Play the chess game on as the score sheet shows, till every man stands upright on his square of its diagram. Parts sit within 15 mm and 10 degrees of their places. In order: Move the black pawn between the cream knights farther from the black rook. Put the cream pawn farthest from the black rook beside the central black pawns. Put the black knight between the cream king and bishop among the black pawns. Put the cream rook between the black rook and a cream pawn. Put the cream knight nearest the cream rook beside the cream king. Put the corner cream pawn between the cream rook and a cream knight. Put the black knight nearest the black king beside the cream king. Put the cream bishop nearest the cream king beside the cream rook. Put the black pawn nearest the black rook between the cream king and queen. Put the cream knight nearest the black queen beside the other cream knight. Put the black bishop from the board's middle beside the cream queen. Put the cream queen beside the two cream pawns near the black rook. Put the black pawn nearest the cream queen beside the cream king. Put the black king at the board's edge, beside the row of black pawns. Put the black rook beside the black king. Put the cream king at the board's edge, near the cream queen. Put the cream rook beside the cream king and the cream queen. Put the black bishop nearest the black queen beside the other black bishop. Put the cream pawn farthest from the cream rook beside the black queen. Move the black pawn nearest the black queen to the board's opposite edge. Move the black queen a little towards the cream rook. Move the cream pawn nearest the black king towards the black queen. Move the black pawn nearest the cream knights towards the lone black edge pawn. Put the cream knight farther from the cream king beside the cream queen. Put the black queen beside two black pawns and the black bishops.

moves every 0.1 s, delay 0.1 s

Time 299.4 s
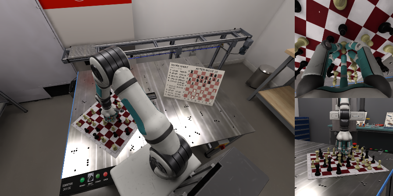C552 R437710370500600500411500454025t500479646i520494647m512517646r488516647l480494647e477562331

R483464513500508500500t500495500
R473473521500513500500m502503500
R465487526500517500500
R462496528500518500500
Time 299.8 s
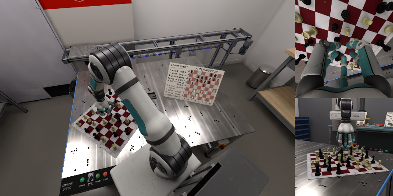C552 R425699379500600500404500471034t500475646i523492647m515520647r486520647l477492647e476562330

R464499527500517500500
R472500522500514500500
R480500515500510501500
R490499508500505501500
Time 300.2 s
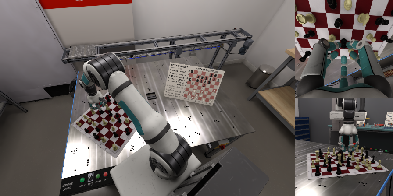C552 R412699388500600500400500492034t500475646i523492647m515521647r485520647l476492647e470572334

R498499502
hold
hold
R501511500
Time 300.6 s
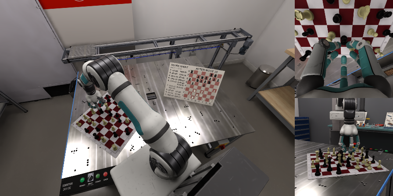C552 R411699389500600500400500494034t500475646i523492647m515521647r485520647l476492647e470573334

R501523500
R501527500
R501523500t500501500i497501500m499498500r502498500l502501500
R501517499t500505500i494502500m497496500r503495500l505502500
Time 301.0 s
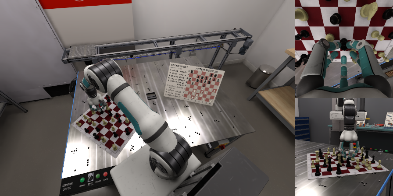C552 R411710389500600500400500494034t500475646i523492647m515520647r486520647l477492647e467579337

R501510499m497496500r503495500
Rt500505501i494502500m497496500r504495500l505502500
R502500500t500505500i494502499m497495499r504495499l505502499
Rt500505500i494502499m497495500r504495499l505502500
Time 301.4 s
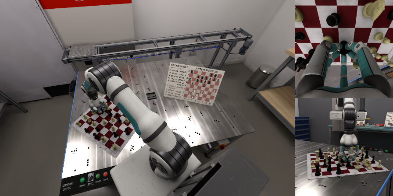C552 R411713389500600500400500493022t500481647i517494647m512516647r490514647l482494647e466581337

R501499500t500506500i498501500m499499500r504495500l501500500
Rt500505500i499501499r503496500
Rt500505500m500500499r503496500
R501498500t500504500
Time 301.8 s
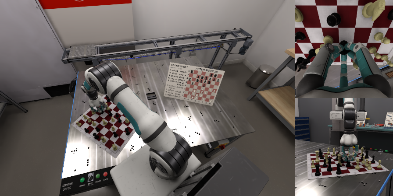C552 R411713389500600500400500494014t500486647i516494648m511516647r493510647l482494647e466581337

R502487500t500504497i491503496m495493496r504495496l508503496
R502475499t500508495i486505493m492488493r507490492l514504493
R506461499t500511493i482506490m489485491r510486489l517505491
R511453498t500510494i483507490m492487492r509486490l515505492
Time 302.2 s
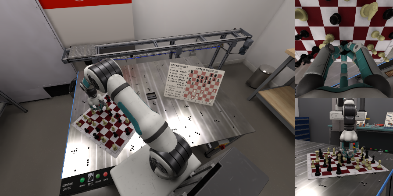C552 R412703389500600500400500493010t500488646i515494647m508514646r494509646l484495646e469574335

R523455498500499500500m494488493
R536464497500498500500i486509491m496488494
R546479496500497500500
R552492495500496500500i486510491m497487494r508486490l513503493
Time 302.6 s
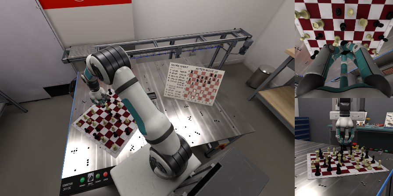C552 R426688388499600501400499491009t500489646i513493647m507513646r494509646l485496646e480559330

R554501495500497499500
R553506495500497499500
R550516495499497500500
R545525495499497500500i486511491m498487493
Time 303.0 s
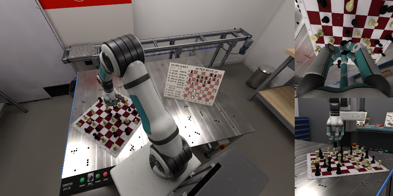C552 R448691386499600500401499486009t500489646i514493647m507513646r494509646l485496646e489553331

R537535496
R529540497501499499500
R518536498i486512490m498486493r507486490
R508527499500499500500
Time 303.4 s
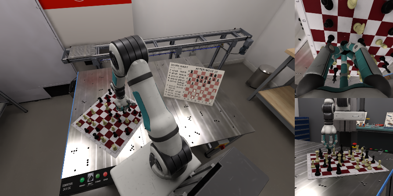C552 R461707384500600500401500484009t500489646i514493647m507513645r494509646l486496646e490559338

R503515499
Ri486513490m499486494
hold
hold
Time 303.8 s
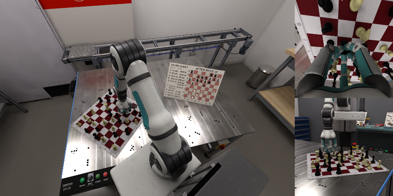C552 R461712384500600500401500483009t500489646i514493647m508513646r494509646l486496646e489561340

R501502500t500507496i489510493m499489495r505489493l509502495
R501505500t500502499i496504498m500496499r502496498l503501499
Rt500499500i501500500m501500500r500501500l499500500
Rm501501500r500501500
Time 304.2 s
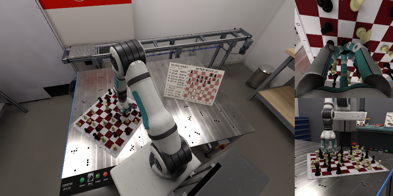C552 R461713385500600500401500483010t500488646i515492647m508514646r494509646l485495646e489562340

Rt500499500r499501500
Ri501500500m501501500l499500500
Rt500497500i503500500m502502500r498502500l497499500
Rt500492500i507499499m506505500r494507499l492497500
Rt500489500i511499499m509508500r493510500l490496500
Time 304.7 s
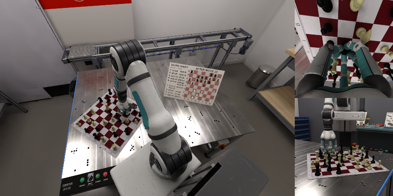C552 R461713384500600500401500483017t500484646i518492647m510517646r492512646l482495646e489562341

Ri507500499m506506500l493497500
Rm503503501r496505501l497499501
Rm500500501l500500501
Rm499498500
Ri500500501m499498500
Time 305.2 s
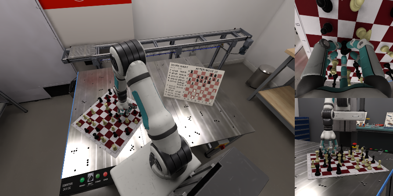C552 R461713384500600500401500483034t500475646i525492646m515521646r486520647l475492647e489562341

hold
hold
R500487501500501500500
R497474504t500501500i498501500m499499500r500499500l502501500
R491464511500503500500t500502499i495502498m497496498r502496498l505502498
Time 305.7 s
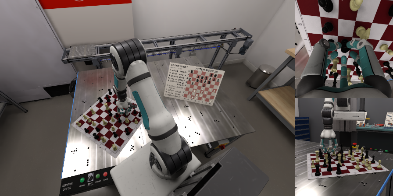C552 R460708385500600500401500484033t500475646i524492647m515520647r486520647l476492647e490559338

R484461519500507500500t500501500i498501499m499499500r501499500l502501499
R476472530500510500500t500502499i495502498m498497498r503497498l505501498
R471488536500511500500t500506497i492503496m495493496r505493496l508502496
R475501532500510500500t500500501i501500501m501501501r499501501l499499501
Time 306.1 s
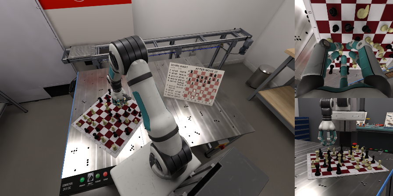C552 R450696398500600500400500497025t500478645i519494645m512517645r488516645l481494645e488560338

R483506522500507500500
R492505511
R498501503501501501500
hold
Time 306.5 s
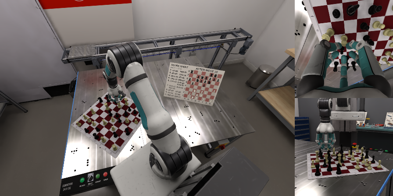C552 R445698403500600500400500504030t500477647i522493647m514519647r486519647l478493647e486565341

Rl499500500
R501501500
R501511500
R501522499
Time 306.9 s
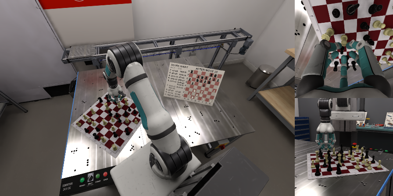C552 R445700404500600501400500504031t500477647i522493647m514519647r486519647l478493647e485566342

R501526499
R501524500t500502500i498500500m499498500r501499500l502501500
R501517500500500500500t500506500i495501500m497496500r503496500l505502500
R502510499
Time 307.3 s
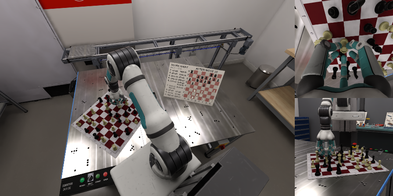C552 R445711403500600500400500504028t500479647i521493647m513518647r487518647l479493647e483573345

R501504499t500506500i495502500m497496500r503496500l505502500
Rt500506500i495502500m497496500r503496500l505502500
Rt500501500i495502500m498497500r501499500l505501500
Rt500503498i496501498m497497498r503497498l503501498
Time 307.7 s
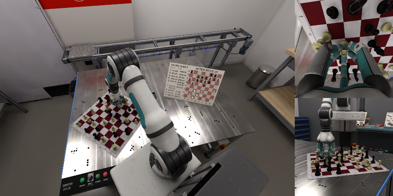C552 R445712403500600500400500504020t500483648i517494648m511515648r489515648l483495648e483573346

R501498499t500507495i491503494m494492494r506492494l509502494
R501489497t500512494i486505491m491487491r509487491l514504491
R500478493t500512494i485505491m490486491r510486491l515505491
R496469483m491487491
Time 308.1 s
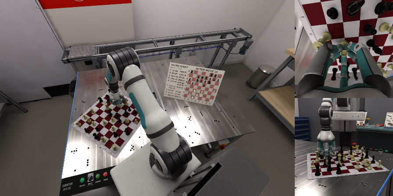C552 R445707402500600500400500504018t500484647i516495647m511514647r490514646l484495646e484570343

R492466472500499500500
R490470463
R489477457499499500500
R488485454499499500500
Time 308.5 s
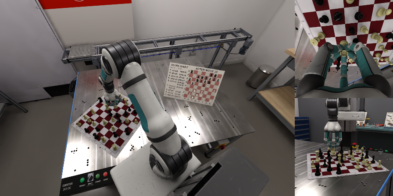C552 R440695387500600501400500503018t500484647i516495646m511514646r490514646l484495646e484557332

R487492453500499500500
R487498452500498500500
R487503452
R487509453499499500500
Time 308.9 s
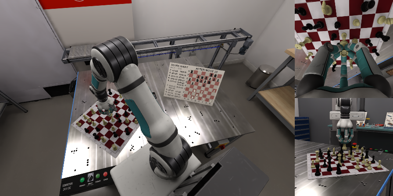C552 R434694366500600501400500501018t500484647i516495646m511514646r490514646l484495646e482552322

R488516455
R490524460499499501500
R492529466
R495528478
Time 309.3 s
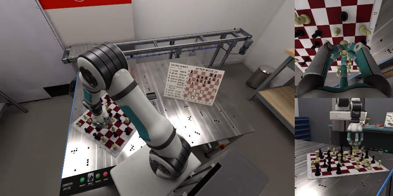C552 R429704348500600501400500499018t500484647i516494646m511514646r490514646l484495646e474555317

R498523489500499500500
R500513496
hold
hold
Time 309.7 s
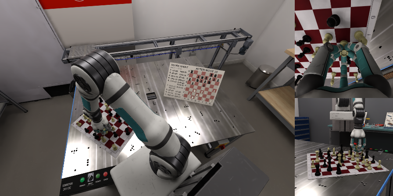C552 R428711345500600501400500499018t500484647i516494646m511514646r490514646l484495646e470559318

hold
R502502500t500508496i489504494m492491494r507490494l510503495
R502504500t500503498i496501498m497497498r502497498l504501498
R501503500t500499500i501500500m501500500r500501500l499500500
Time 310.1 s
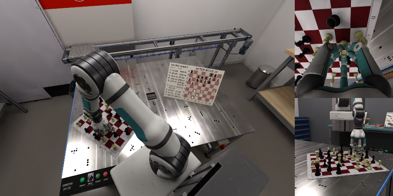C552 R429712345500600500400500499018t500484647i516494647m511514647r489514647l484495646e470559319

Rm501500500
Rt500499500i501500500m501500500r500501500
Rm500501500r499500500l499500500
Rt500497500i503499500m501502500r498502500l497499500
Rt500493499i506498499m503505499r496505499l494498499
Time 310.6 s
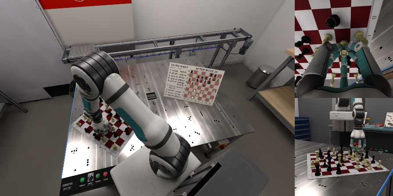C552 R428712345500600500400500499022t500482647i518494647m512516647r488516647l482494647e469559319

Rt500494500i505499500r497504500l495498500
Rt500497500i503499500m501502500r499502500l497499500
R501497500
R501488501
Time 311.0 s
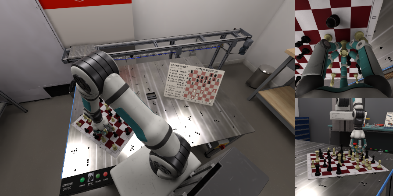C552 R428712345500600500400500499032t500476647i522493647m514519646r486520647l477493646e470559319

R500478504500498500500t500498500i502500500m501501500r499501500l499499500
R497471514500493500500t500498500r499501500
R495469524500488500500
R493479531500485500500
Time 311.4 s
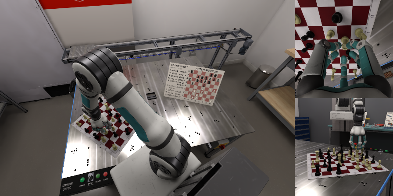C552 R427702350500600501400500491034t500475647i524493647m515520647r485520647l477492646e475554318

R492492532500485500500
R493500527500487500500
R495500520500490500500
R498499510
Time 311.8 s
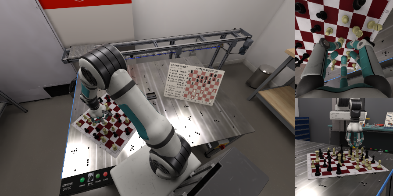C552 R424699362500600500404500470034t500475647i524493647m515520647r485520647l477492646e475558322

hold
hold
hold
hold
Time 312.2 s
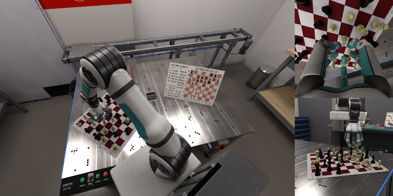C552 R423699364500600500405500468034t500475647i524493647m515520647r485520647l477492646e474558323

R501512500
R501524500
R501527500
R501523500t500502500i498500500m499499500r501498500l501501500
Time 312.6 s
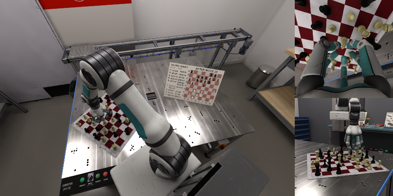C552 R423706364500600500405500468034t500475647i524493647m515520647r485520647l477492646e471563326

R502516500t500505500i495501500m497496500r503496500l504502500
R502510499t500505500r503496500
Rt500506500i495502500m497496500r503496500l504501500
Rt500505500i495502500m497496500r503496500l504501500
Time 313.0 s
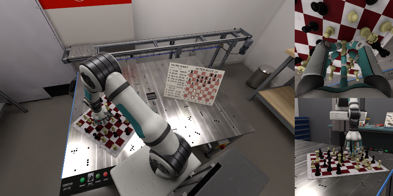C552 R423713364500600500405500468026t500479647i520493647m513517647r487517647l480493646e469566327

R501499500t500505500i495502500m497496500r503496500l504501500
Rt500506500i495502500m497496500r504495500l504501500
Rt500506500i499500500m496496500r501499500l500501500
Rt500506500m496495500
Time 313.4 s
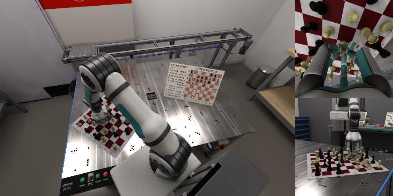C552 R423713364500600500405500468016t500485647i517495648m510513647r490514648l482494647e469566327

R501498500t500500499m496495500
R501490501i499500499m496495500
R499479504t500504498i496501498m498497498r503495498l503501499
R494470514500501500500t500510496i490503495m496493494r506491494l509502495
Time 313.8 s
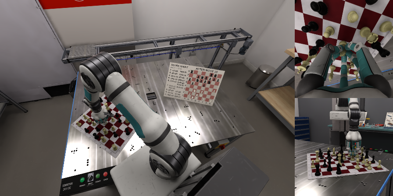C552 R423710364500600500405500468013t500486647i517495647m506509648r490515648l481494647e471564326

R488468524500503500500t500513494i485505492m492489490r509486491l515505492
R483479533500504500500t500513493i485505491m491487489r510485490l516506491
R480493538500505500500i488504493r507486492l512507493
R482511537500505500500m492488491l511508493
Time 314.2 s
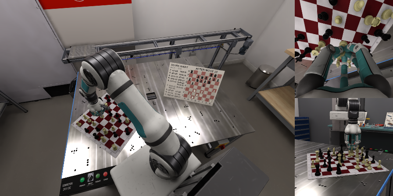C552 R416700376500600500404500473007t500490646i513496645m505508646r493513646l485494645e471566330

R485524531500504501500i488503493m493489492
R491527518
R497522508501501500500
R500512502
